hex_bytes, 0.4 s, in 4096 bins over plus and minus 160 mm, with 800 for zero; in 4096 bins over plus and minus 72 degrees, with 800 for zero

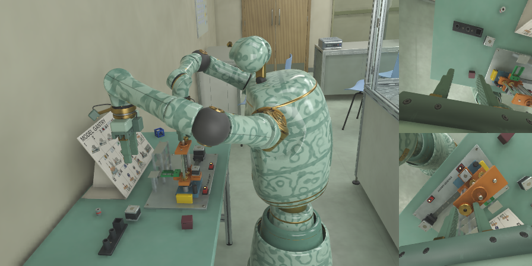R -93 476 1162, 0 100 0, -63 0 -78, 32. L -232 407 879, -1 100 0, 15 0 99, 46. Base. Camera 704, -3 37 93, 100 8 0

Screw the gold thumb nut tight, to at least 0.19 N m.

7FE8008007F4800393E2B800800800800800800955800800800
